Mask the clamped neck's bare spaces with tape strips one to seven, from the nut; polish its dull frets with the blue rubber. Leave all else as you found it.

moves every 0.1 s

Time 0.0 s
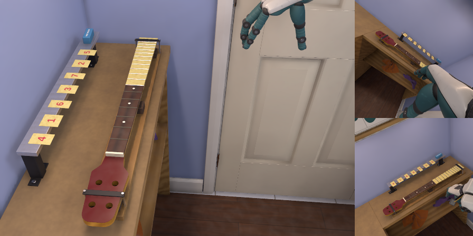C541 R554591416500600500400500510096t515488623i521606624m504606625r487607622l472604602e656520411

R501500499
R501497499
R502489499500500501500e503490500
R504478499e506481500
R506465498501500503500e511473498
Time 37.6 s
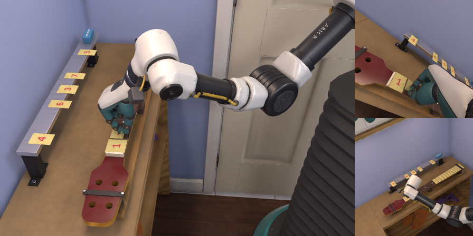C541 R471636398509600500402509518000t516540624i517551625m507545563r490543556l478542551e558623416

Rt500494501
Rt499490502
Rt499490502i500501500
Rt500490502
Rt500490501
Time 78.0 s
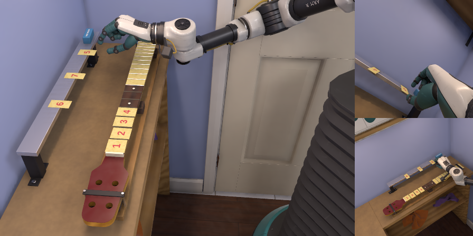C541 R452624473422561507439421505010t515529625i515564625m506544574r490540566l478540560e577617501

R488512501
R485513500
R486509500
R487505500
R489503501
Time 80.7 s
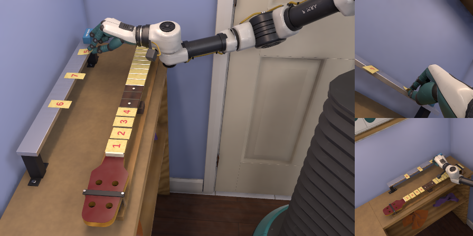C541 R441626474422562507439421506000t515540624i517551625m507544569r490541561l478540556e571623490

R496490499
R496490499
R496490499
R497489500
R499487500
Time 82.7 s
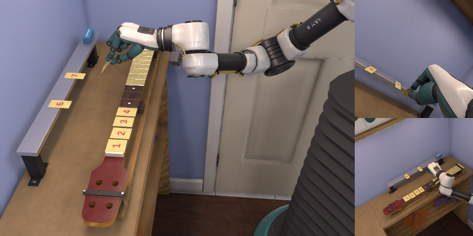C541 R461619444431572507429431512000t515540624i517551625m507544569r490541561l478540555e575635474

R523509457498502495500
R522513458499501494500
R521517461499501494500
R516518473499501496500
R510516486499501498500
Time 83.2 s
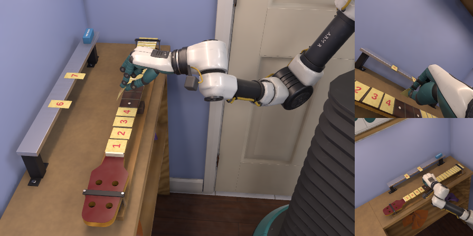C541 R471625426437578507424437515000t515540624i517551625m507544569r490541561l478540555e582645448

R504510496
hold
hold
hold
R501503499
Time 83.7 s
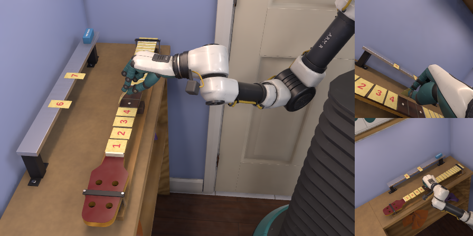C541 R472628426438578507423438516000t515540624i517551625m507544569r490541561l478540555e583646447

R502505499499501499500
R501505499499501494500
R501502500499500489500
R502502499499500487500t502505498i500500499
R504504499499500487500
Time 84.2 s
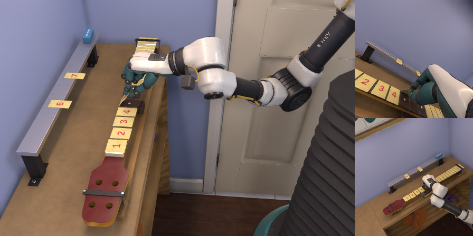C541 R472630425450586506415450517000t515539624i517551625m507544569r490541561l478540555e580644445

R504507499498500485500
R503507499498500484500
R501507499499500483500
R500506499499500482500
R498505500499500483500
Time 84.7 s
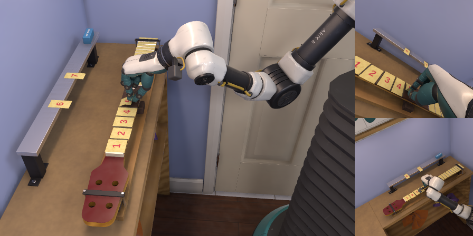C541 R474634425477597503405477518000t516539624i517551625m507544569r490541561l478540555e571640443

R498504500498500483500
R497504500499500483500
R497502500499500484500
R499501500499500489500
hold
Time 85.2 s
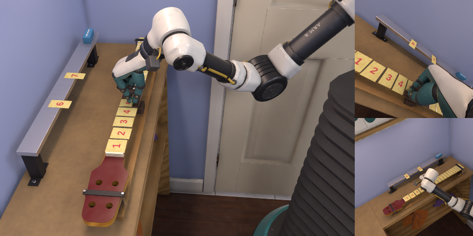C541 R473635425502600501402501519000t516539624i517551625m507544569r490541561l478540555e560632441

hold
R501500499
hold
R501501499500500499500t501510497i501497498m500500499l501501499
R500501500500500496500t501513496i501494497m500500497r500501498l501501498
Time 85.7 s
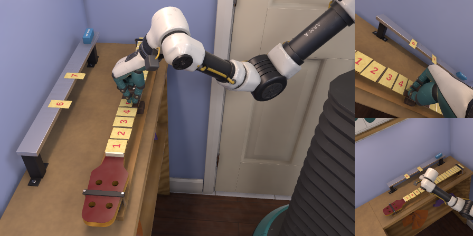C541 R473635425503600501402502519000t515540624i517551625m507544568r490541561l479540555e560631441

R500502500500500495500i501493497r500501497l501501498
R500503500500500495500t502516495i502490496m500500497l500501498
R500503500499500496500m500501497r500501497l500501498
R500503500
R501504499
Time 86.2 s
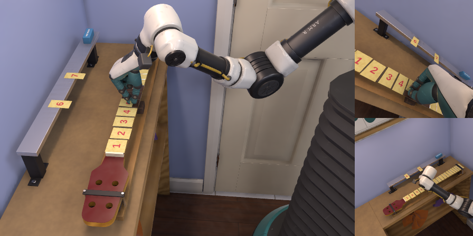C541 R473636425509600500402509519000t516541625i518550625m507545563r490543557l478542552e557629440

hold
hold
Rt501496500i500499500l501500500
Rt500491502
Rt499490502
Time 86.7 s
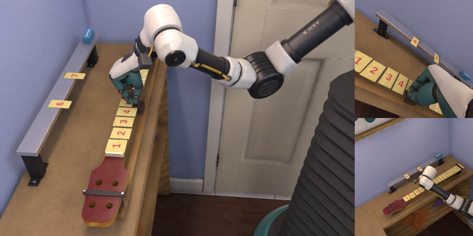C541 R473636425509600500402509519000t515536625i518550625m507545563r490543556l479542552e557629440

Rt500490502
Rt500490501i500501500
Rt501490501
Rt502489501
Rt501489501
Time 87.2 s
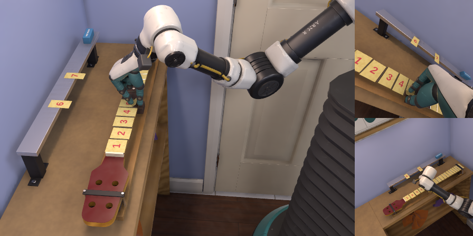C541 R473636425509600500402509519009t516522627i518547624m507545563r490543556l479542552e557629440

R502501499t500490500
Rt496490499
Rt496490499
Rt496490499
Rt497490499
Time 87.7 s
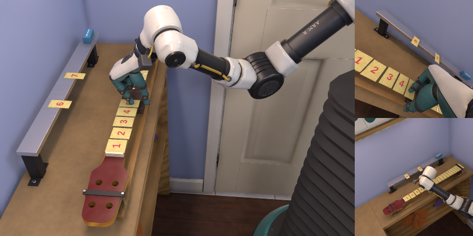C541 R473636425509600500402509519024t512507626i518546624m507545563r490543556l479542552e557629440

R502500501500499500500t498491498
R505498503499496499500t498492498
R507497503499494498500t499494499
R508498501499493498500
R507501499499494498500t499497499
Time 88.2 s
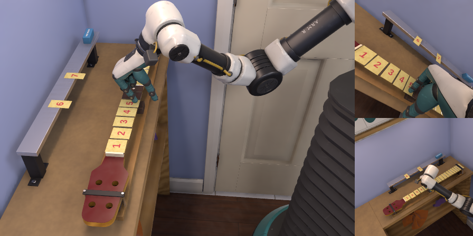C541 R476636426512599500401512510034t510496625i518546624m507545563r490543556l479542552e557629444

R505504499
R503505499
hold
R500501500
R498497500
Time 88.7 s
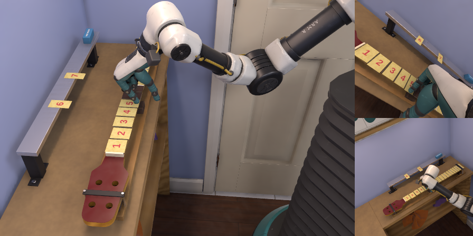C541 R476636426513599499401513509035t509495624i518546624m507545563r490543556l479542552e558630445

R491495500
R483496501
R480499501
R484502501
R491504500
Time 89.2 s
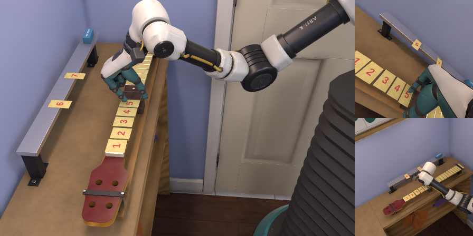C541 R468636427513599499401513509036t509495624i518546624m507545563r490543556l479542552e553625443

R497505500
R500505500
hold
R501500500
R502495500
R502488499
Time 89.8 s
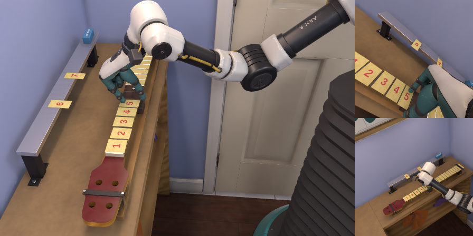C541 R467636427513599499401513509036t509495624i518546624m507545563r490543556l479542552e553625443

R503481499
R503482499
R502490500
hold
hold
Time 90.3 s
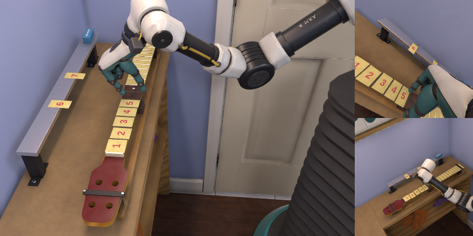C541 R468630427513599499401513509036t509495624i518547624m507545563r490543556l479542552e551622442

hold
R499497496500500505500t506506501i498511503m500499511r500498510l500497508
R497494493501500511500t506512500i497518501
R494492490501500516500
R493491489501500519500t502511500l500500502
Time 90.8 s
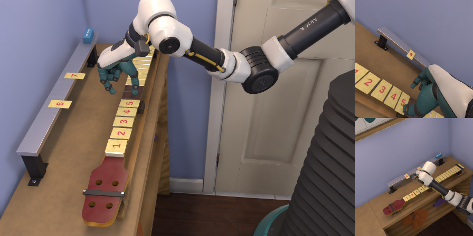C541 R465627424497600500400497509032t515506624i516562625m507544574r490541566l479539559e553625441

R492491489502500520500t500514500
R491492488502500521500t500515500
R491493489502500521500t500514500
R490495489502500521500t501509500
R489496489502500520500t501508499i501490498m500500499r500500499l500500499
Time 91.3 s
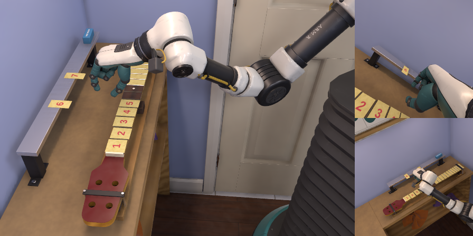C541 R458623419461592504408461508014t515525624i515564625m507544574r490541566l479539560e561632437

R488498489502500521500t500503500i500501500m499500500r500499500l500501500
R487500490501500521500t500503499i500498499
R487503491501500521500t501517496i502488496m500500498r500500498l500500499
R487505492502500521500t499502501i499503501m500499500r499500500l500499500
R487508492502500520500t500506499i500496499m500500499r500500499l500500499
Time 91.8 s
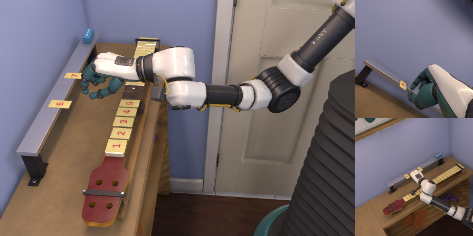C541 R450622414432573506428431506001t515535623i516557624m506544573r490540565l478539559e568637436

R489509494501500517500t499492502i498510503m500500502r500500501l500500501
R492507496501499513500i499506501m500500501
R496504498500499507500
hold
R501501500
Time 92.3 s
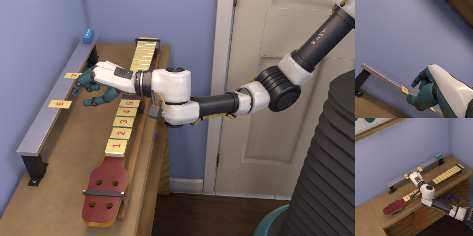C541 R447624413422562506439421506010t515529624i515564625m506544575r490540566l478539560e569638438

hold
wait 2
R495506500
R490512501501501500500
R486513501
R486509501
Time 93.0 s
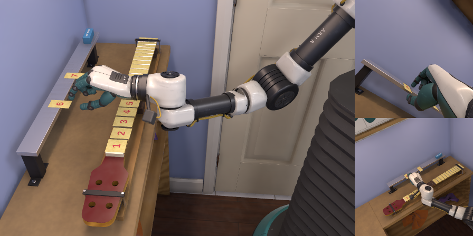C541 R444628413422562507438421505010t515529624i515564625m506544575r490540566l478539560e567637438

R487504501
R489502500
R493501500
R496501500
hold
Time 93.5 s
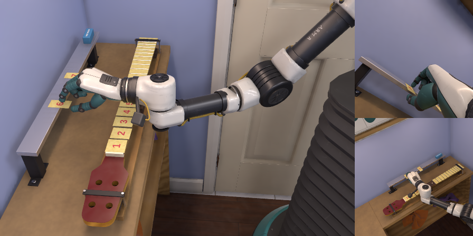C541 R438629414422562508438421505010t515529624i515564625m506544575r490540566l478539560e563634438

hold
hold
Rt500505500i500496500
hold
Rt500505500
Rt500504500i500496500
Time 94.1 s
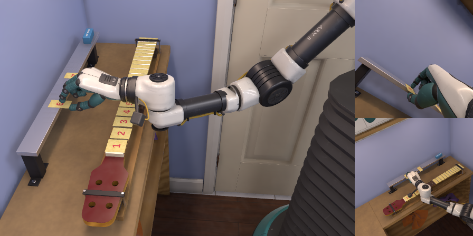C541 R437629414422562507439421505004t515533624i515561625m506544574r490540566l478539560e563634438

Rt500504500i500496500
Rt500504500i500496500
Rt500504500i501495500
Rt500504500
Rt500504500i501495500
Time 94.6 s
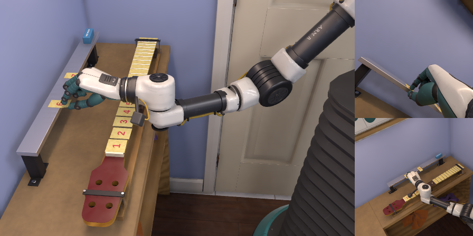C541 R437629414422562507439421505000t515539624i516555626m506544574r490540566l478539560e563634438

Rt500505500i500499500
Rt500503498i500495498m500500499r500500499l501500499
Rm500500497r500500497l501500497
R500500500t500504499i501492498
R500497500i501493498m500500497r500500497
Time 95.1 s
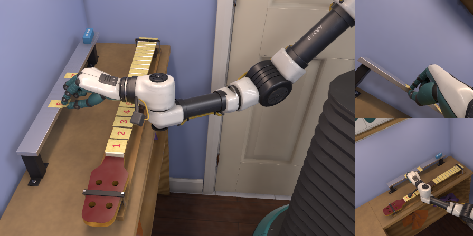C541 R437629414422562507439421505000t515540624i516554626m506544572r490540564l479539557e563634438

R500495500m500500497r500501498l500501498
R498493500t501505498m500500497
R497491500r500501498
R497490500i501495499
R497490500t500505499
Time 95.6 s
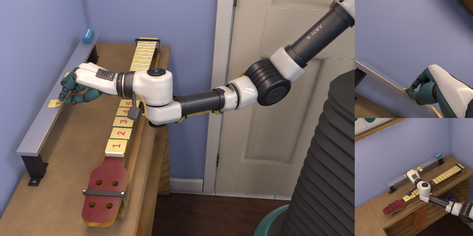C541 R436626414422562507438421505000t515540624i517552626m506544569r490541561l479540555e561632437

R496490500
R496489500
R498488499
R501487499
R504489499
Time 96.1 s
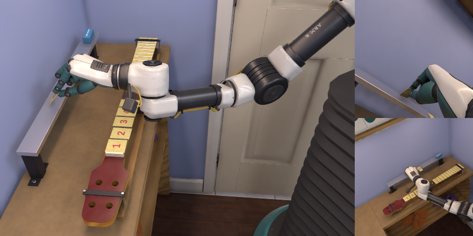C541 R434620414422562507439421505000t515540625i517552626m506544568r490541561l479540555e559630436

R505492499
R504496499
hold
R501500500
hold
hold
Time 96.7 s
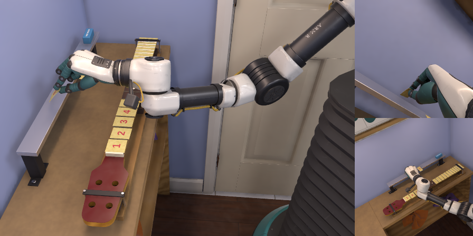C541 R435618414422562507438421505000t515540625i517552626m506544568r490541561l479540555e559631436

hold
hold
R502499500
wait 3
R512499504499501499500
R523498508498502498500
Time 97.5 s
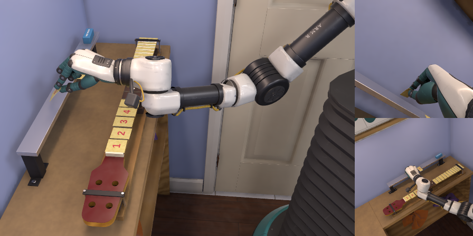C541 R437617415422562508438422506000t515540625i517552626m506544568r490541561l479540555e560631436

R534499513497502497500
R539500517497503496500t501505498
R540502520497504495500
R540504521497504495500
R539506522497504495500
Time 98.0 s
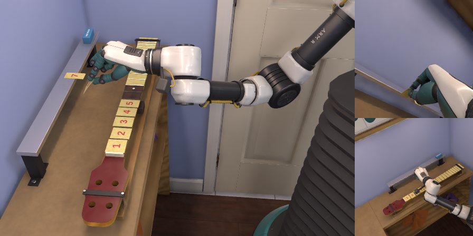C541 R455618424427568508433427514000t515540624i517552626m506544568r490541561l479540555e572640444

R538510522497504495500
R536515522497504495500
R532520520497503495500
R523519513498503496500
R512516506499502497500
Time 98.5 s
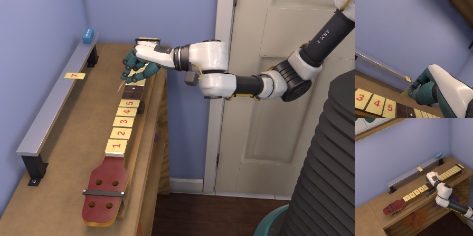C541 R472625434433574508429433521000t515540624i517552626m506544568r490541561l479540555e584645457

R505510501
hold
hold
hold
hold
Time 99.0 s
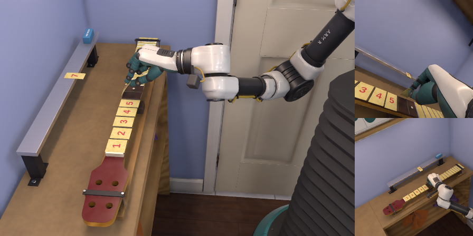C541 R473628434434575508428434522000t515540624i517552626m506544568r490541561l479540555e586646458

hold
R500501499
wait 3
R501502499
R500504499499500499500
R500504499499500494500
R500502499499500489500
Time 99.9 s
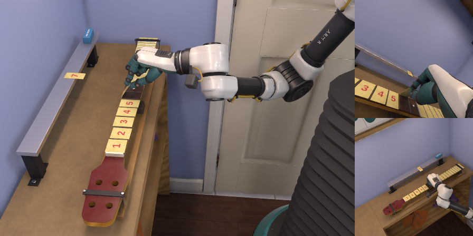C541 R472629434438578507425438523000t515540624i517552626m506544568r490541561l479540555e585645457

R502502499499499487500t502506499i500497499
R504505499499499486500
R505507499499500485500
R504507499499500484500
R501506499499500483500
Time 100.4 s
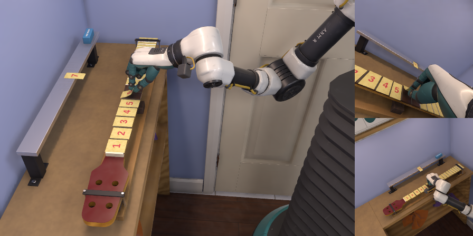C541 R475632434460592505411460523000t515540625i517552626m506544568r490541561l479540555e578643454

R499506500499500483500
R499506500498500483500
R498505500498500482500
R497503500499500482500
R497502500499500484500
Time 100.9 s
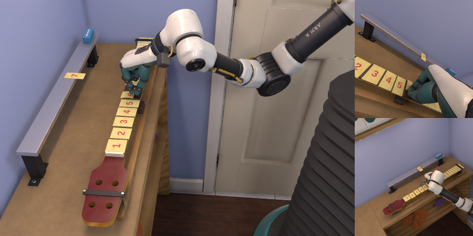C541 R474635434490599502403490524000t515540625i517552626m506544568r490541561l479540555e566636451

R499501500499500490500
hold
hold
R502501499
hold
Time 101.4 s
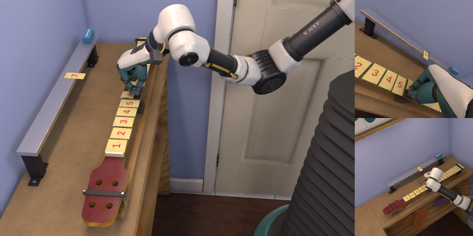C541 R474635434496600502403496524000t515540625i517552626m506544568r490541561l479540555e562633450

R501501499500500498500t501510496i501493497m500500499l500500499
R500502500500500494500t502513495i502490496m500500497r500501498l500501498
R499502500500500491500r500500497
R499503500499500491500t502514495m500500497r500501497l500501498
R499504499499500493500t502513495m500501498l500501498
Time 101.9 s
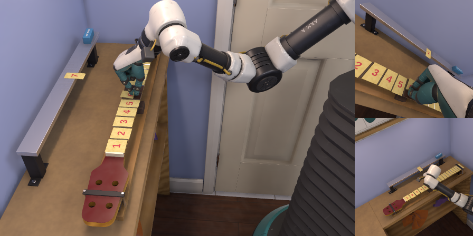C541 R474635434506600501403506524000t516540625i517550625m506544565r490541558l478541553e558630449

hold
R501504499m500501498r499501498
R502504499
hold
hold
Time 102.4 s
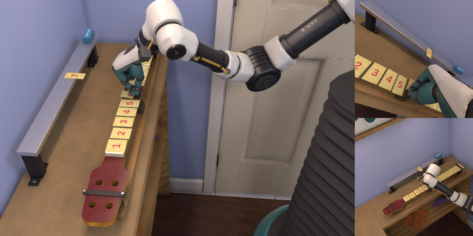C541 R474636434509600500403509524000t515540625i517550625m506545563r490543556l478542552e557629448

Rt501496500i500499500l501500500
Rt500491502
Rt499490502
Rt499490501
Rt500490501i500501500
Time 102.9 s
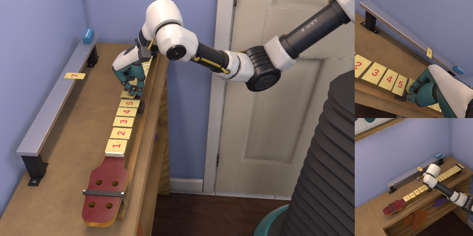C541 R474636434509600501403509524001t515530626i517549625m506545563r490543556l478542551e557629448

Rt501490501
Rt501490501
Rt499490500
Rt497490500
Rt496490499
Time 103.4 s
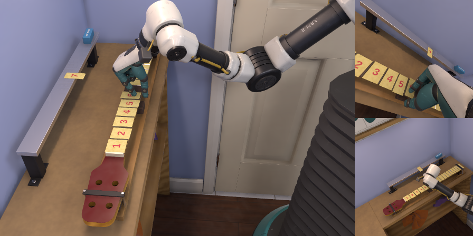C541 R474636434509600500403509524016t514515627i518546624m506545563r490543556l478542551e558629448

Rt497490499
Rt497490499
Rt498491499
R502500500500498500500t498492499
R505498501499494499500t499493499
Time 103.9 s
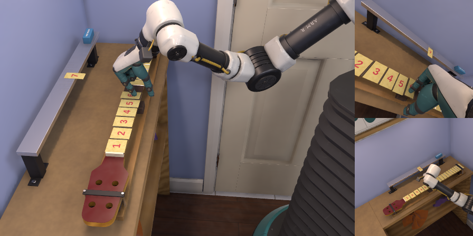C541 R474636434510600501403509522029t510501625i518546624m506545563r490543556l478542551e558630449

R507498502498491498500t499494499
R508499501497489498500t499495499
R507502499498491498500
R505504499
R503505499
